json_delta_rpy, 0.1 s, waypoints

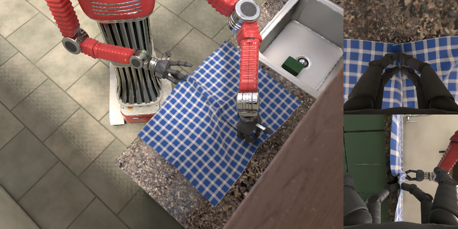R 369 280 919, 45 89 -5, 2 5 100, 126, tips 18 -105 127, 18 79 144, -18 6 139, -18 -9 139. L 674 507 945, 28 24 -93, 64 -77 0, 0, tips 18 2 147, 18 -7 148, -18 -9 148, -18 7 148. Camera 950 166 1990, -35 3 -93, 8 100 0

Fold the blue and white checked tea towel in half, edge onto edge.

{"right": {"position": {"x": -6.1, "y": 8.2, "z": 59.5}, "rotation": {"roll": 0.0, "pitch": -0.1, "yaw": -0.5}, "index": {"index_x": 0.0, "index_y": 0.1, "index_z": -0.1}, "middle": {"middle_x": 0.0, "middle_y": -11.6, "middle_z": -6.5}, "ring": {"ring_x": 0.0, "ring_y": 11.2, "ring_z": -5.5}}, "left": {"position": {"x": -6.3, "y": 14.7, "z": 49.2}, "rotation": {"roll": 0.2, "pitch": -0.5, "yaw": -0.5}, "thumb": {"thumb_x": 0.1, "thumb_y": -26.6, "thumb_z": -17.1}, "index": {"index_x": 0.0, "index_y": 37.5, "index_z": -26.4}, "middle": {"middle_x": 0.0, "middle_y": 37.7, "middle_z": -24.5}, "ring": {"ring_x": 0.0, "ring_y": -37.0, "ring_z": -25.4}}}
